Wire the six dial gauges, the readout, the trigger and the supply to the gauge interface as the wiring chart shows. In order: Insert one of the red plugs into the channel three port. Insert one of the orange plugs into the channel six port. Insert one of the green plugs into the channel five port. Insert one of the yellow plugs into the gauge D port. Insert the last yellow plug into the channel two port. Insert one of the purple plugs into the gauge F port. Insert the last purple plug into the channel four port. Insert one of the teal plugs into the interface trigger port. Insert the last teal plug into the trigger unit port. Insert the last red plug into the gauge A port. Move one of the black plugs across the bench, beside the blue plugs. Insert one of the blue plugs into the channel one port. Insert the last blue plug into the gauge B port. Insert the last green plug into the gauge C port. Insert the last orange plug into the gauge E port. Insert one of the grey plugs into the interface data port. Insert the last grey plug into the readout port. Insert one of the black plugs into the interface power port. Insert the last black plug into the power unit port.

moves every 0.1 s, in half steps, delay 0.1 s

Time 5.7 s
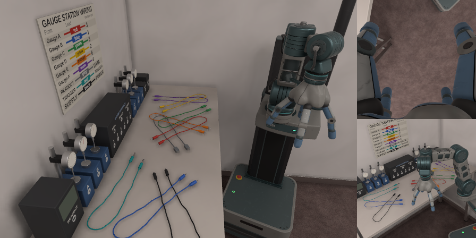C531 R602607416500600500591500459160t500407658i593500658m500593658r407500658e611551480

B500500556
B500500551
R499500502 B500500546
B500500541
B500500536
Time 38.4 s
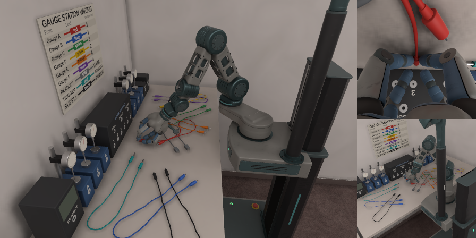C531 R457669489433574501447453430024t500480656i520500656m500523657r477500657e532558499

Rt500494502i506500502m500495500r505500500
Rt500497501i502500501m500498499r502500499
Rt500501500i497500499m500495498r506500498
Rt500502500i496500499m500495497r505500497
Ri496500499
hold
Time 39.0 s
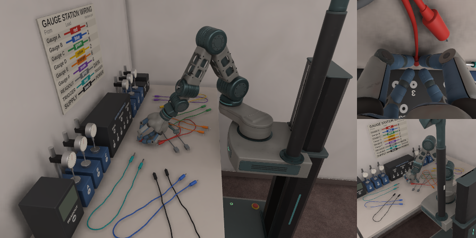C531 R457669489433574501446453430016t500482655i518500655m500517655r483500655e532558499

hold
Rt500506497i488500494m500490495r510500495
Rt500514492i477500486m500479487r521500487
Rt500520488i469500479m500473481r527500481
R500502500m500478485r522500485
R500494500t500518490i471500481m500480486
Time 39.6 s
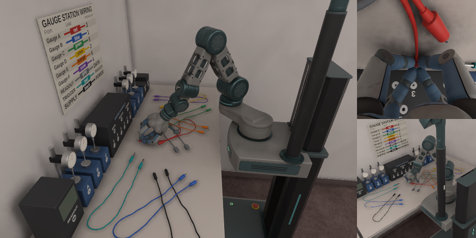C531 R457670489433575501446453430006t500484654i516500654m500509650r491500651e532558499

R498486499m500480486e519498511
R493472499500502500500t500514493i477500486m500486491r514500491
R483460502498504499500t500508496i485500492m500493496r507500496
R463454503498506496500t500506498i489500495m500497499r503500499
R448460503501506493500r504500498
